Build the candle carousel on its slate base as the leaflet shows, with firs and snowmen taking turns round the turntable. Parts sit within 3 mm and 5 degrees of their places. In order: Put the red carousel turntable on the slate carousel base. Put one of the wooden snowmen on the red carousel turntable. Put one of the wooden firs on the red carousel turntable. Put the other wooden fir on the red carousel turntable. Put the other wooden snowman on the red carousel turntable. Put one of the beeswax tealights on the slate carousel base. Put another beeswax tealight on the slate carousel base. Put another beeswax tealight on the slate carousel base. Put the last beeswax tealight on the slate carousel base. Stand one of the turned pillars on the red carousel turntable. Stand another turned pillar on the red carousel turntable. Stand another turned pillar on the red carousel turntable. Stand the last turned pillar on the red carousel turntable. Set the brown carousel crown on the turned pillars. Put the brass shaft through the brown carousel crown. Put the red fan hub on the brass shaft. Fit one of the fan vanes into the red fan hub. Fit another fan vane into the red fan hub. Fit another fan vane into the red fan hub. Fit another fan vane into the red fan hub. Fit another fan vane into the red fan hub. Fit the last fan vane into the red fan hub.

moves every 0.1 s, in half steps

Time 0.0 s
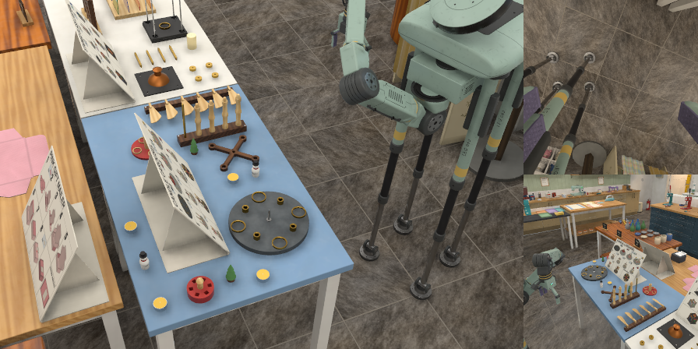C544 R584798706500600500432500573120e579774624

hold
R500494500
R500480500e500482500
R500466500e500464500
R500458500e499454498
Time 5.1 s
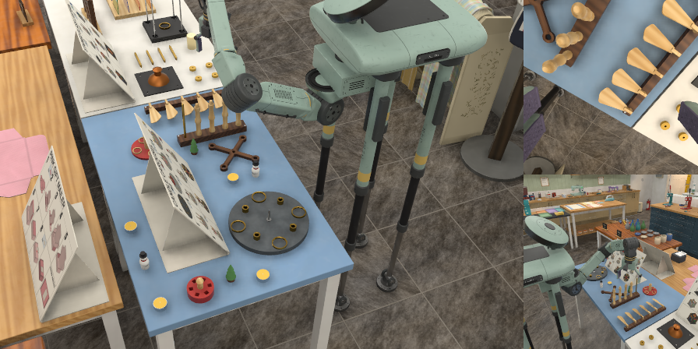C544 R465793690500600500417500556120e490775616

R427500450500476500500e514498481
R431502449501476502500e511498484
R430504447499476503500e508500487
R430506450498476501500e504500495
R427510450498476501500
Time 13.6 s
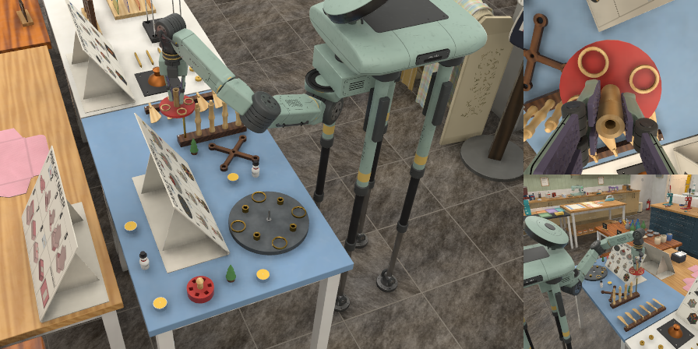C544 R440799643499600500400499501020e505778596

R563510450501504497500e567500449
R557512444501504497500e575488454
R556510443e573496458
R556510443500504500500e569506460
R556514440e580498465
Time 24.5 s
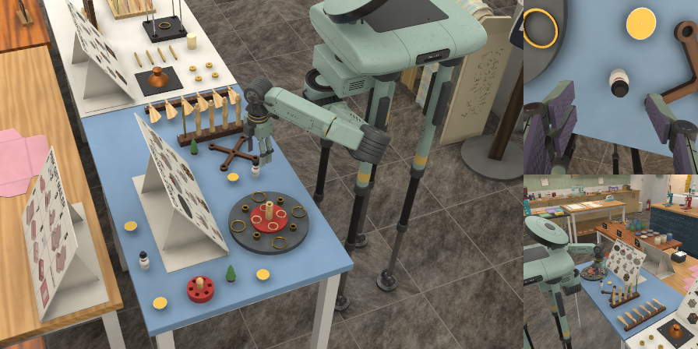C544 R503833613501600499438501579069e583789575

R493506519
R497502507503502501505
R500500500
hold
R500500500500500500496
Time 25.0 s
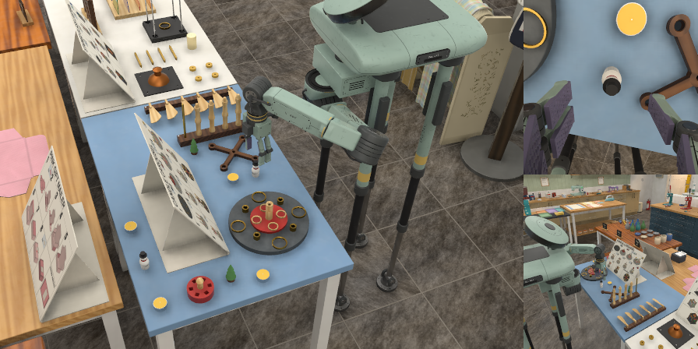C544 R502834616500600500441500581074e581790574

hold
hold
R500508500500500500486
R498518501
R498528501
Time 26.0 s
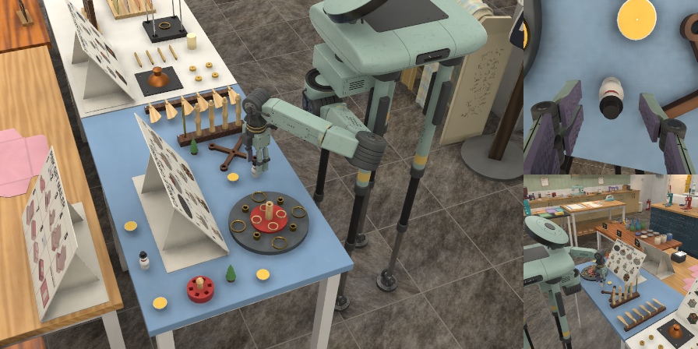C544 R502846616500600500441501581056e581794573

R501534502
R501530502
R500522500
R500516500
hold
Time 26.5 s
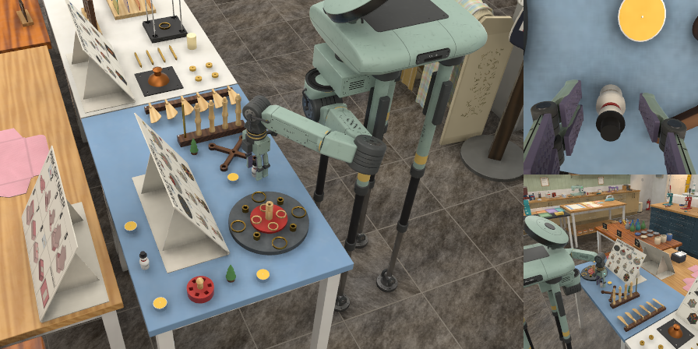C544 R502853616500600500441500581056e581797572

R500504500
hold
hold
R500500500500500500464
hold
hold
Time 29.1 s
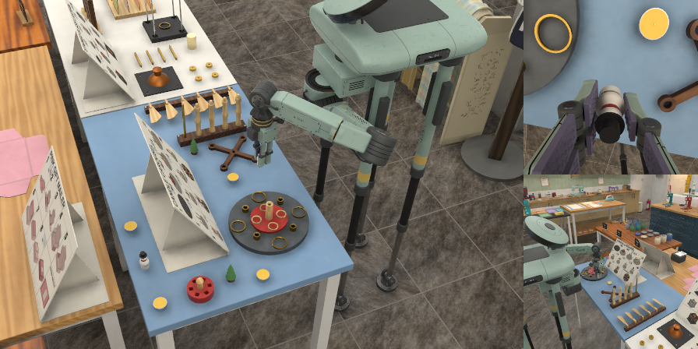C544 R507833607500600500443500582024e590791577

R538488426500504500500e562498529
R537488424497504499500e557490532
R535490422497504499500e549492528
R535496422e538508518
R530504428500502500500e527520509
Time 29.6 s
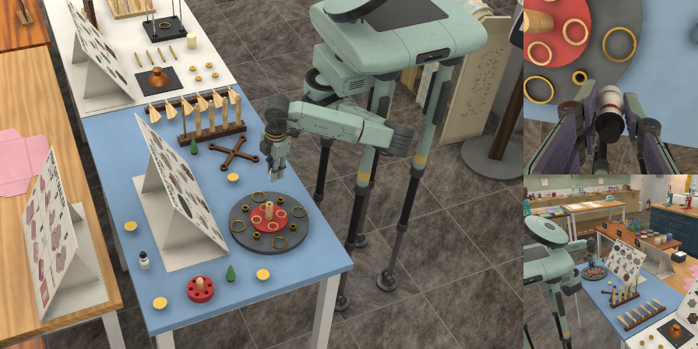C544 R515830589500600500445500584024e604791584

R521510434500502500500e520504513
R517512434499502498500e515484516
R514510436497502499500e509490511
R511512443498502501500e506506501
R509518451
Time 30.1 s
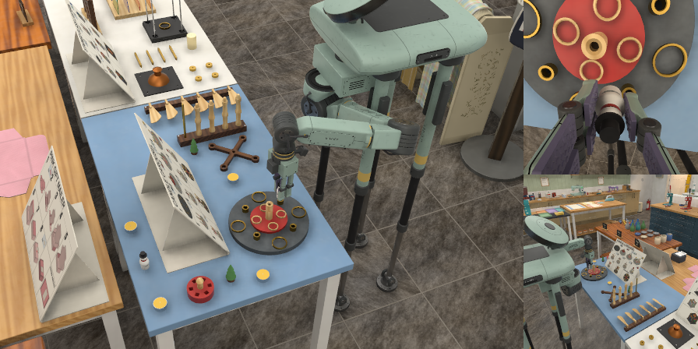C544 R520833572500600500447500585024e607792586

R506522465
R503524479
R501526487
R498526494
R498520497
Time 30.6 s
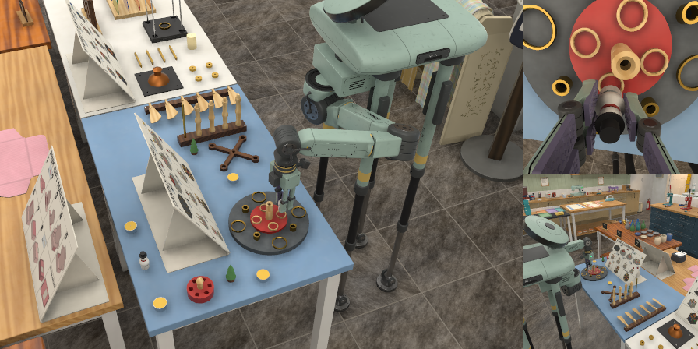C544 R521839565500600500447500585024e608796585

R498514497
R499508498
hold
hold
hold
hold
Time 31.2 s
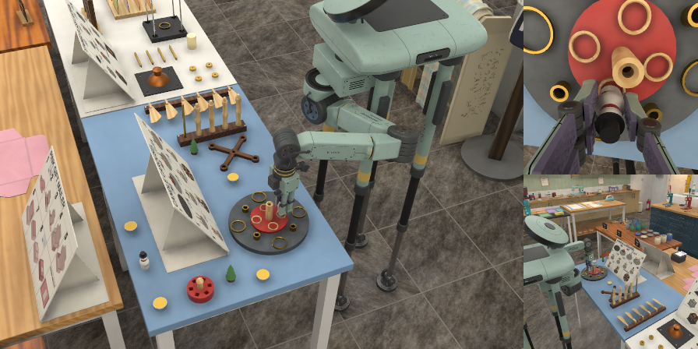C544 R521842564500600500447500585024e608797584

R499504503
R499506503
R498506501499502498500
R498506501
R499506503
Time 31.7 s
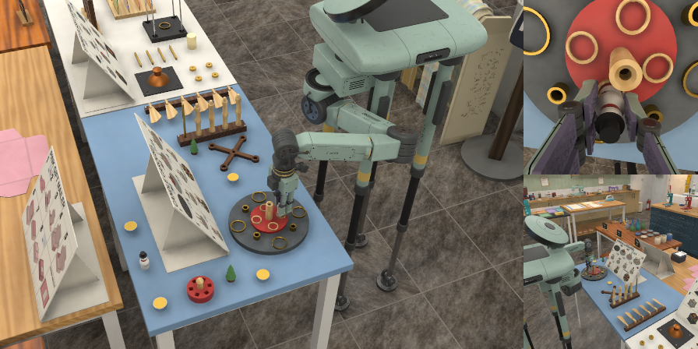C544 R521843565500600500448501585024e607797584

R501506502
R502506499
R500508500
R500508500
R500506500
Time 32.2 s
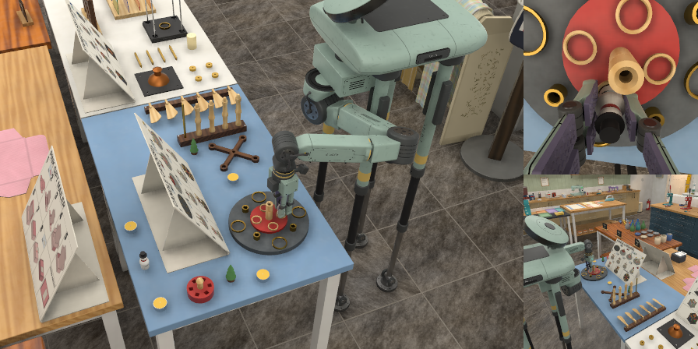C544 R521845565500600500448501585024e608798584

R500506500
R500506500
R500506500
R500506500
R500500500
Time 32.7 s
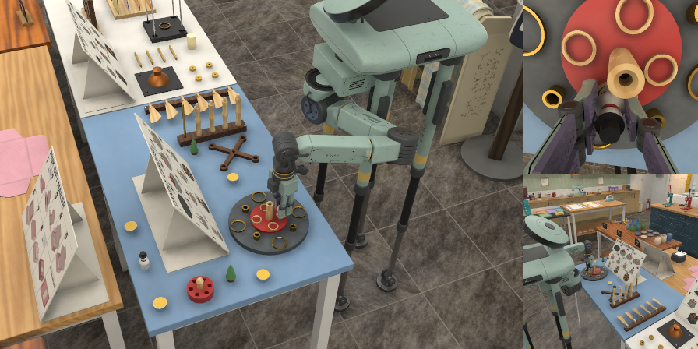C544 R521846565500600500448501585024e608799584

hold
hold
hold
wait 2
R500500500500500500521
hold
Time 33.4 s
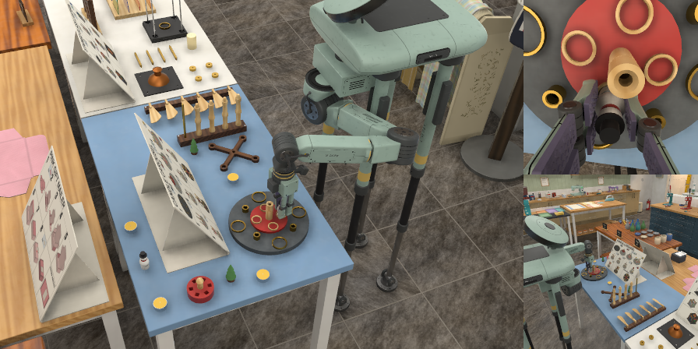C544 R521846565500600500448501585025e608799584

hold
hold
hold
hold
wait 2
R500494500
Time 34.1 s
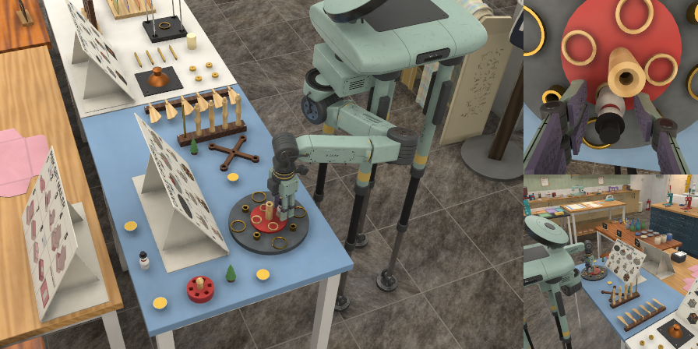C544 R521846565500600500448500585046e608799584

R500484500
R500474500
R503466501
R503458501
R503454501
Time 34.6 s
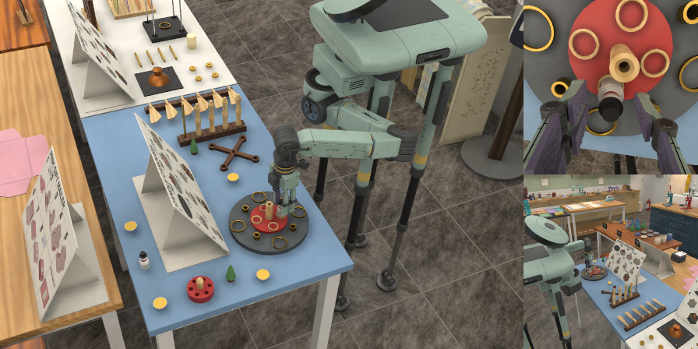C544 R521840565500600500448501585046e607796585

R501456502
R501460502
R501464502
R503472501
R503482501
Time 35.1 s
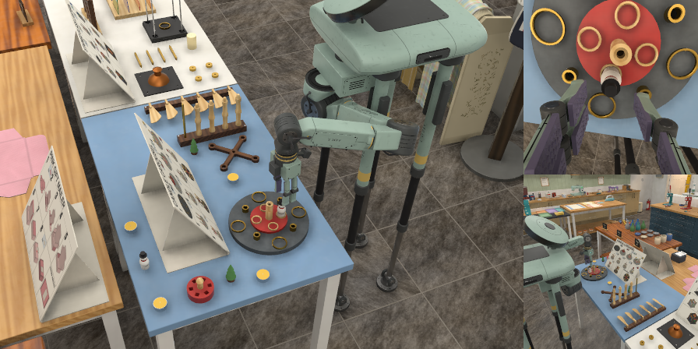C544 R522828565500600500448501585046e606791585

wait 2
R500500500
hold
R493500507500500500505
R481498522500502500500
R468496539500504500500
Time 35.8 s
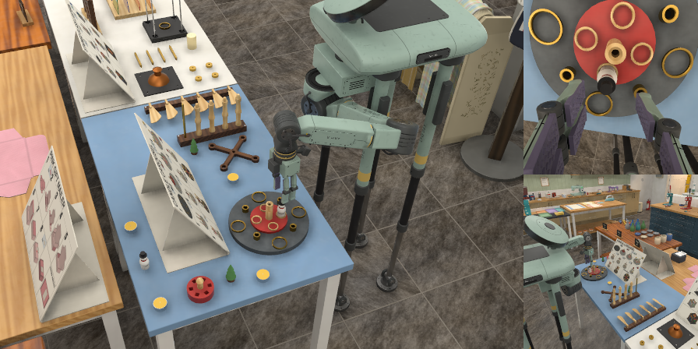C544 R520827567500600500448500585051e605790585

R458494556500506500500e473480491
R448494567500508500500e464474488
R442492573500510500500e454474484
R438492573501510502500e446474483
R438496573503508501500e441476483
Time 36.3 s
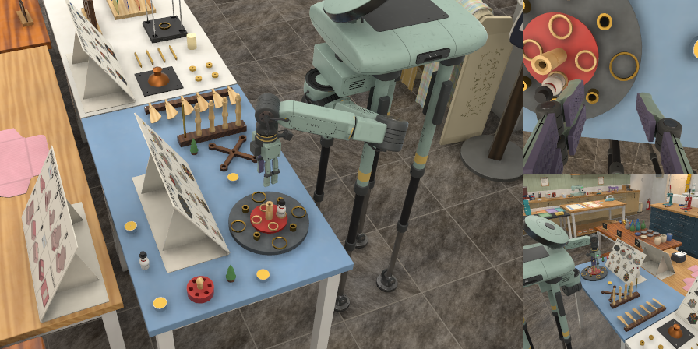C544 R509826582501600499454501589051e595784582

R439500571503508501500e437476484
R437504569501510502500
R434504567500512500500e421496477
R435504566500510500500e411512472
R431502566501510502500
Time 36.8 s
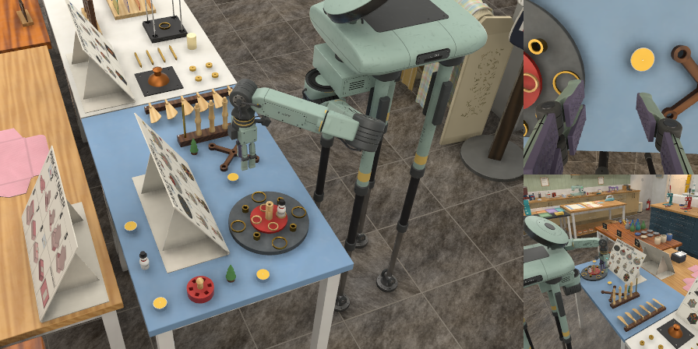C544 R492826600501600499462501592051e575781577

R429502567501510502500
R430504564501510502500
R430502562501512502500e406500499
R432502561501512502500e398516497
R432504561501510502500e402512504
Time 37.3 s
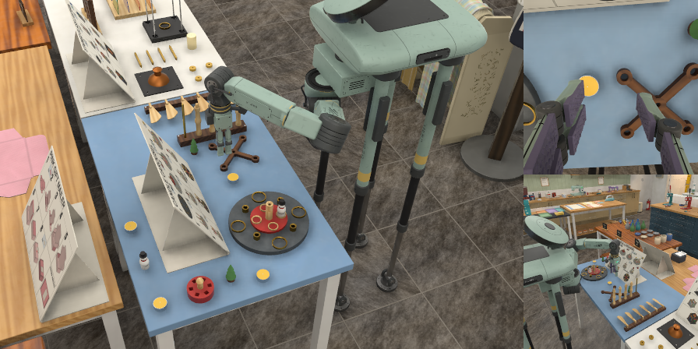C544 R472827619500600500472500596051e550780575

R435506561500510500500
R440506558500508500500
R447510554501508502500
R456514545501506502500
R464520540501504502500
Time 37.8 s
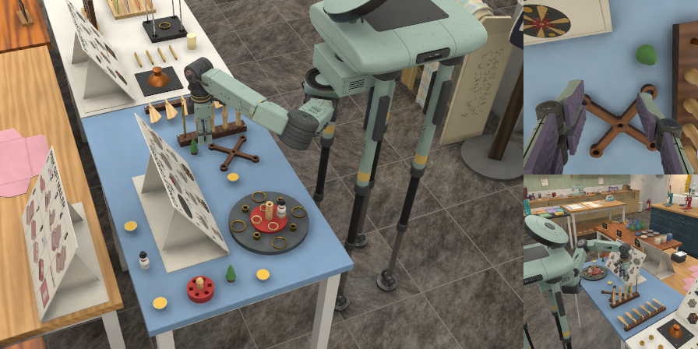C544 R459829632501600500478500598051e529780580

R467520538
R471520533499502503500e454524510
R472516530498504501500e455534508
R477516524e462526508
R483512518e477510508
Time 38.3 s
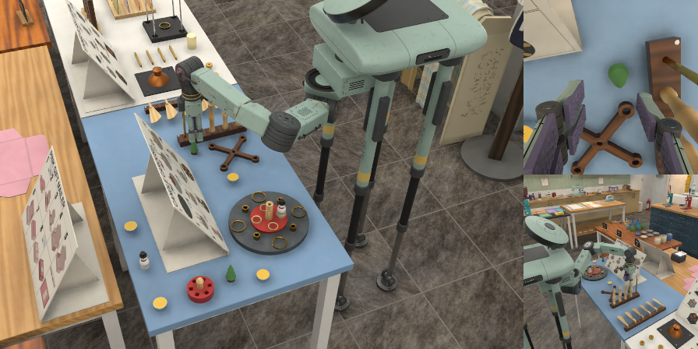C544 R451834641501600500481501598051e518785583

R489508512501500502500e487504506
Re494502502
hold
R500500500
hold
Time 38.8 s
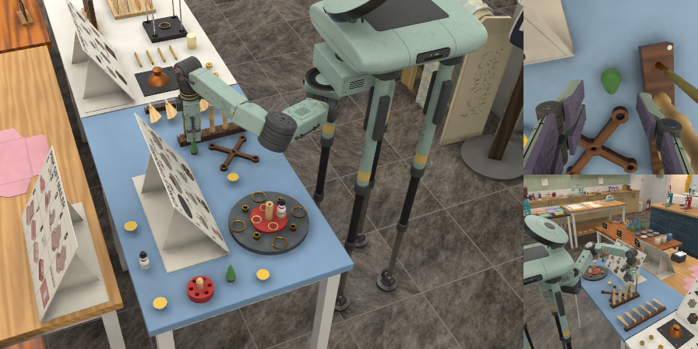C544 R449835643500600500481500598051e516786584

R500502500500500500495
R501506502
R499514503
R498520501
R499522498
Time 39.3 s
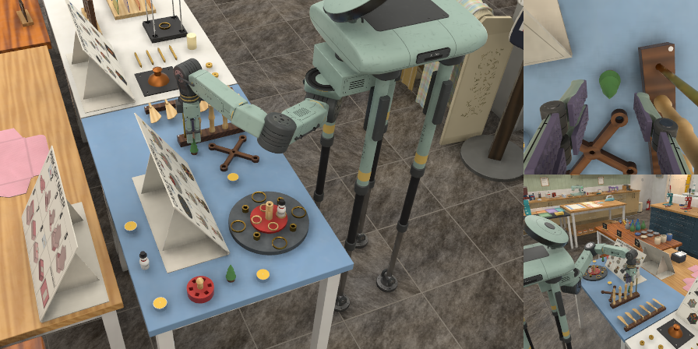C544 R448838644500600500481500598046e515787584

R499524498
R500524500
R498524501
R500524500
R500524500
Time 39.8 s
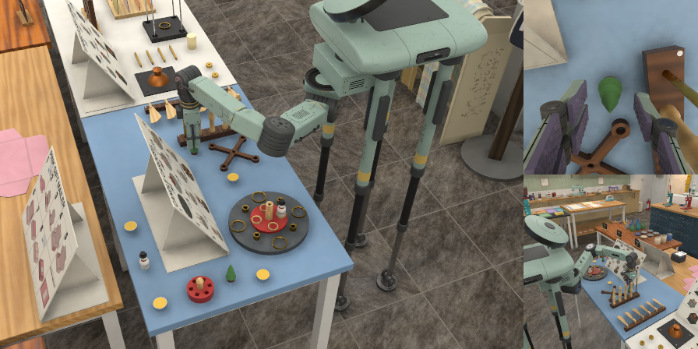C544 R448844643500600500481500598046e515790583

R502524499
R500524500
R500524500
R500522500
R502518499
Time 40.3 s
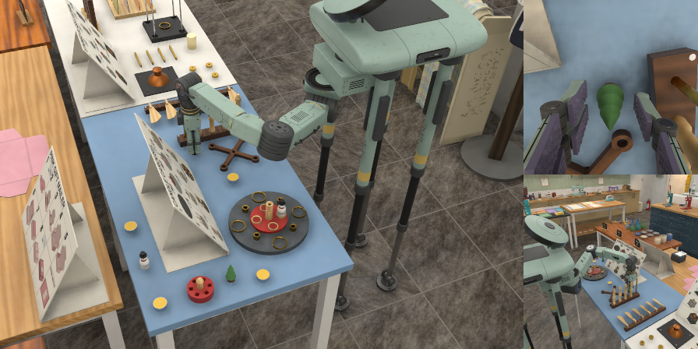C544 R448850643500600500481500598046e515793582

R499514498
R499510498
hold
hold
hold
R500500500500500500473
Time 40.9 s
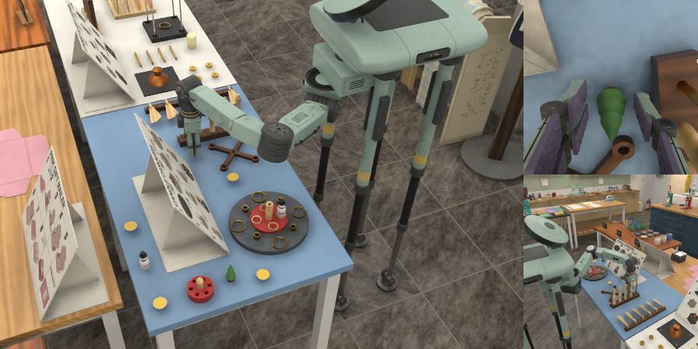C544 R448852643500600500481500598046e515794582

hold
hold
hold
hold
hold
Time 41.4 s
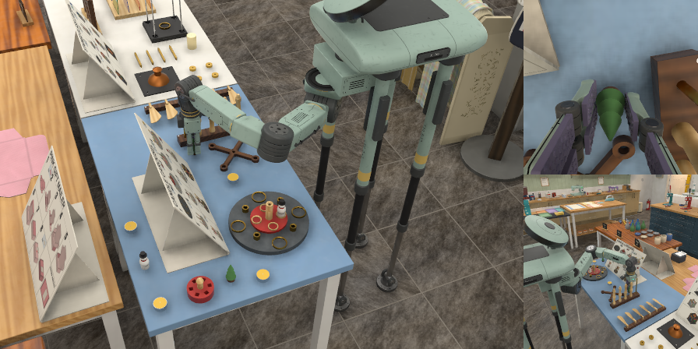C544 R448852643500600500481500598027e515794582

hold
hold
R500502500500500500490
hold
hold
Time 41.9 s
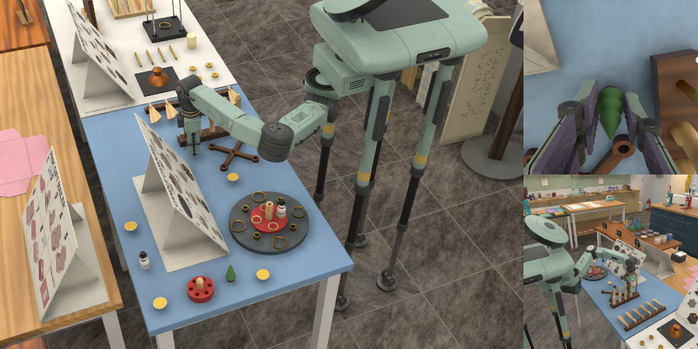C544 R448852643500600500481500598024e515793582

hold
hold
R500494500
R500484500
R500470500500500500504
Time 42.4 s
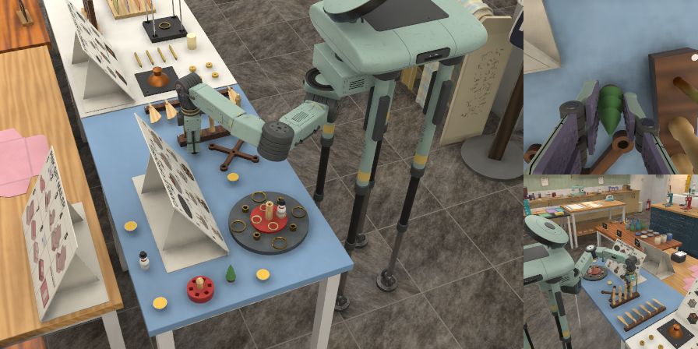C544 R449850643500600500481500598022e515793582

R500462500
R502456499
R502456496
R505456492500496500500
R511462488500492500500
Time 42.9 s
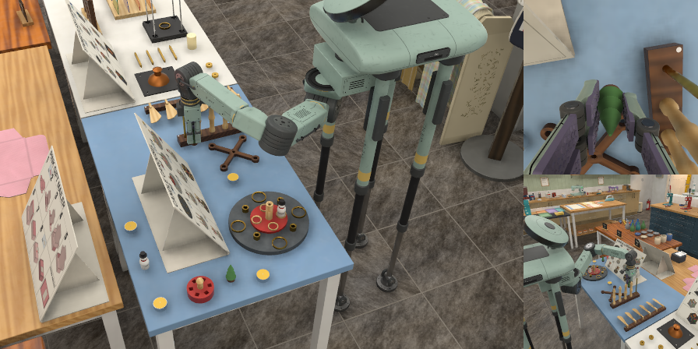C544 R449838642500600500479500598022e516788583

R519464481500484500500
R526468471500476500500
R533470462500470500500
R537470457500468500500e556476487
R537476457499466498500e557476489
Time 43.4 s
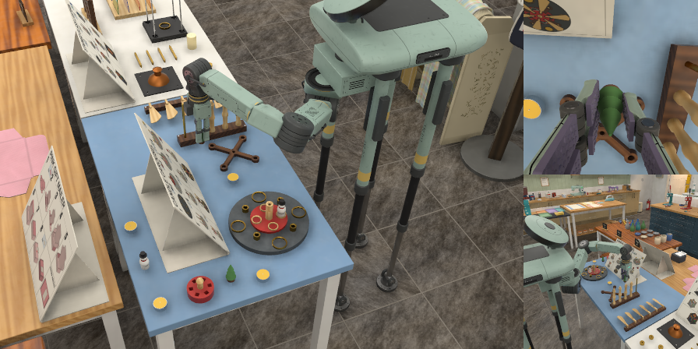C544 R457830633499600500457500590022e527783580

R536482460501464497500
R534490461502464499500
R536496460500464500500
R538502459500464500500
R537502457499464498500
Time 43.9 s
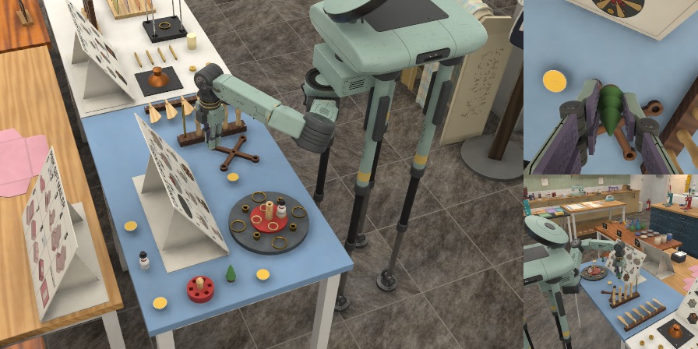C544 R467829623499600500430499571022e542780577

R537502457499466498500
R537502457499466498500
R537502457500464500500e553512490
R538502459500464500500e548526486
R538506459500464500500e548524490
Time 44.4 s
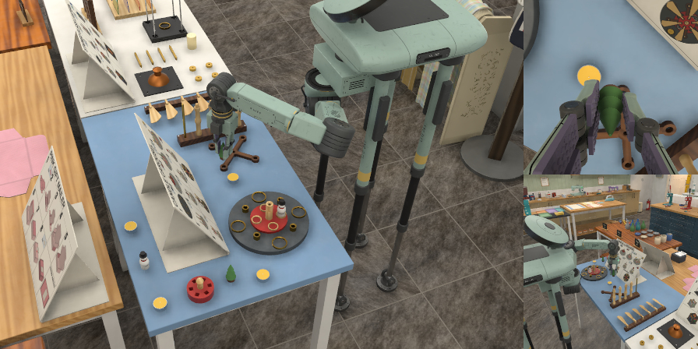C544 R476829612499600500411499546022e556782574

R539508461499466498500
R541504460499466498500
R539502458500464500500
R538502456502464499500
R537500457502466499500
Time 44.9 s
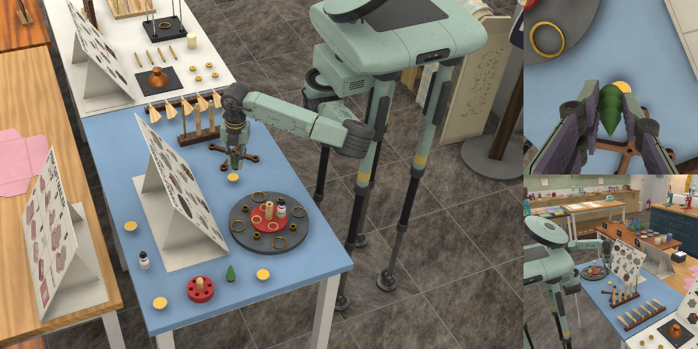C544 R486830601500600500401500515022e570784574

R537500457500466500500
R535500458499464498500
R535502458499464498500
R537504457500464500500
R539504458500466500500
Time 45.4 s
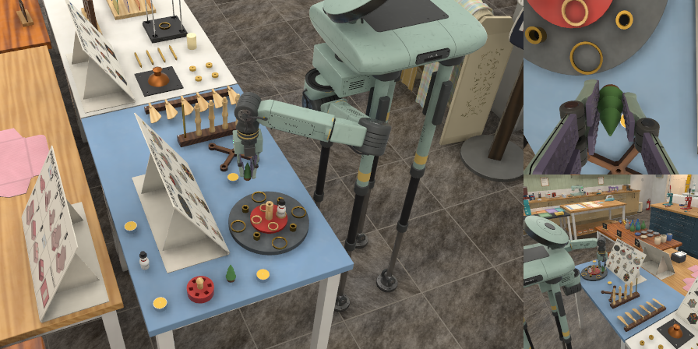C544 R495831591500600500401500486022e583784577

R538502459499466498500e542492518
R536504456499466498500e540492517
R533508452500466500500e539498516
R531514449498470501500
R528518451498474501500
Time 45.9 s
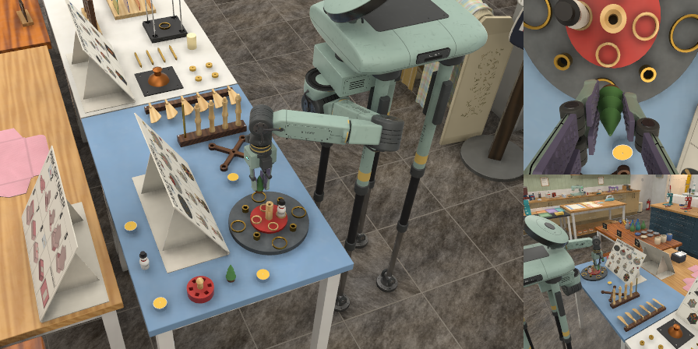C544 R504832578500600500409500458022e593784581

R523522459500480500500
R517526468500486500500
R511526481499492498500
R506524491
R502518496
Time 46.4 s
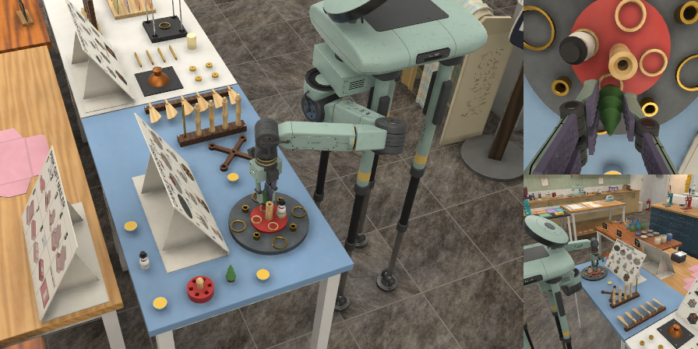C544 R508839571500600500415500447022e597787582

R501514497
R500508500
hold
hold
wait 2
R500504500
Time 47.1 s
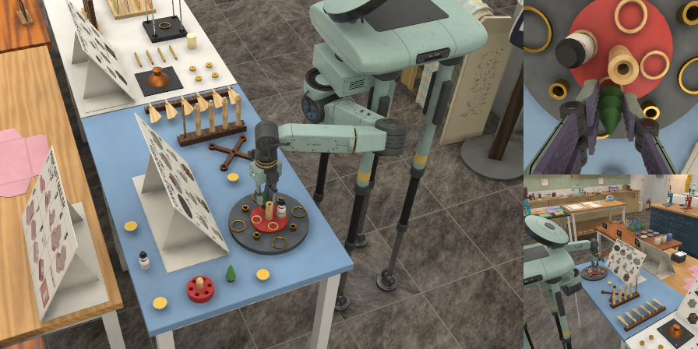C544 R508841571500600500415500447022e597788581

R502508499
R502508499
R500508500
R500506500
R500506500
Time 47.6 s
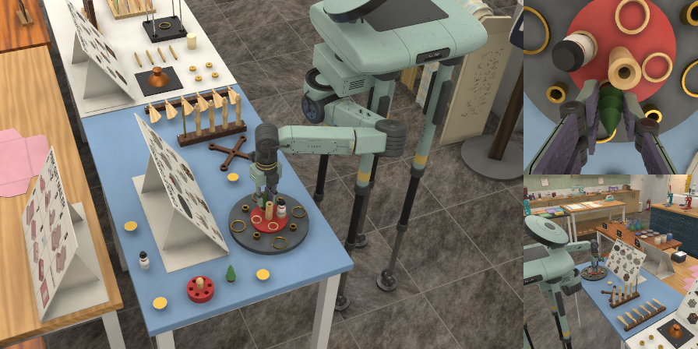C544 R508843571500600500415500447022e598789581

R500506500
R500508500
R498508501
R498506501
R498506501
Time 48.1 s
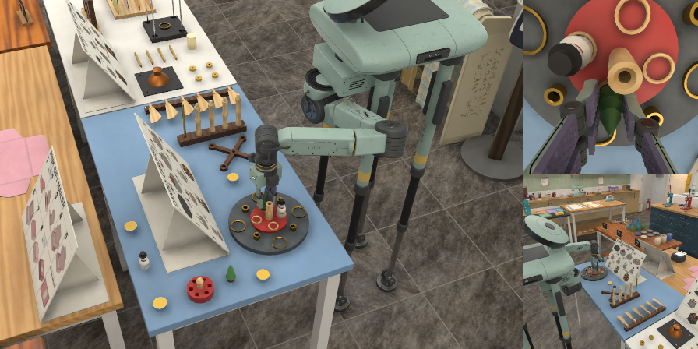C544 R508844571500600500415500447022e598789581

R500500500
hold
hold
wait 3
R500500500500500500522
hold
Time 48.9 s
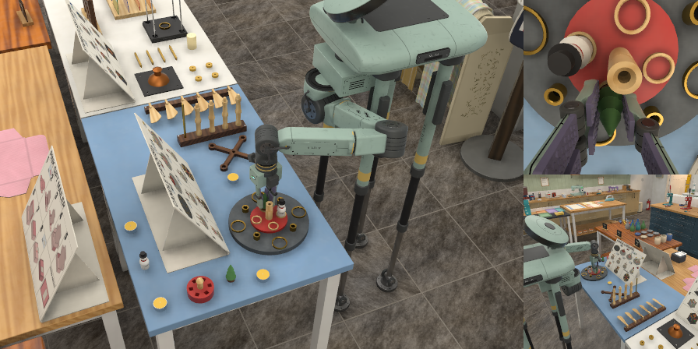C544 R508844571500600500415500448022e598789581

hold
hold
hold
hold
hold
hold
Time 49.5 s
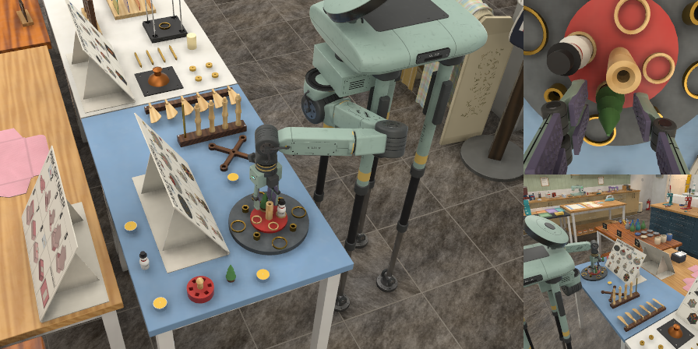C544 R508844571500600500415500448044e598789581

R498496501
R498484501
R498472501
R500462500
R501456502
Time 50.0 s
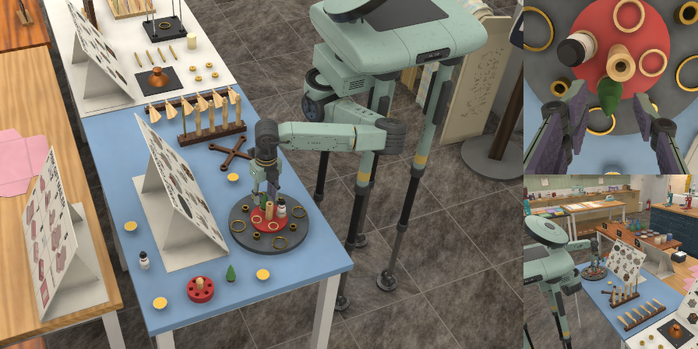C544 R508838571500600500415500448044e597787581

R501452502
R500450504500498500500
R499452510
R498456523500494500511
R499458539500492500500e497490502
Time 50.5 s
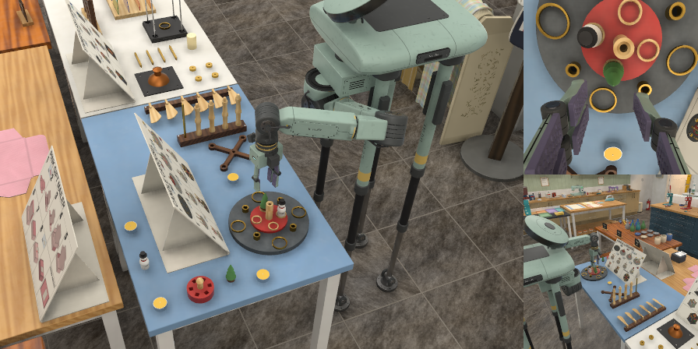C544 R508826575500600500416500445047e596781583

R497460554500488500500e493500497
R495464565500486500500e491496497
R491466570502484499500e486488500
R492464572502482499500e478492492
R491466568502484499500e476500489
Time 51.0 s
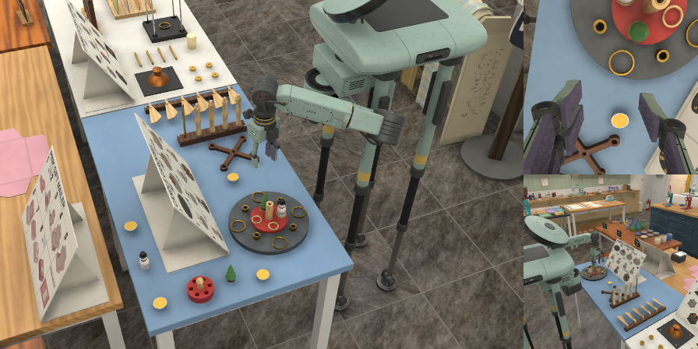C544 R507817590500600500424500435055e593780583

R491470560500486500500e474500489
R494476554500488500500e476500489
R497478543503490501500e480498491
R499486527503494501500e488496496
hold
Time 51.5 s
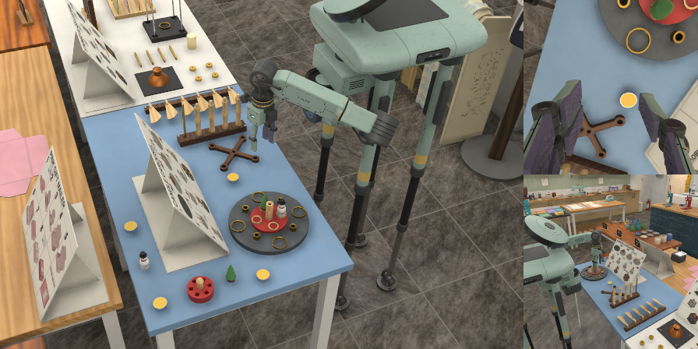C544 R505810603500600500431499428055e588779581

hold
hold
R500500500e494508494
Re484526482
Re475542473
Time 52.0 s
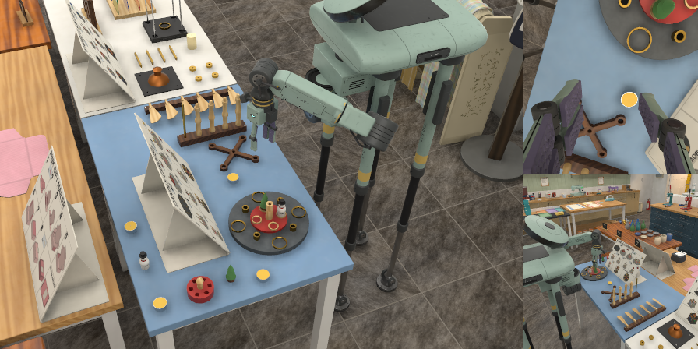C544 R505810603500600500431500428055e587781579

Re474540474
hold
hold
hold
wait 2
B500502500
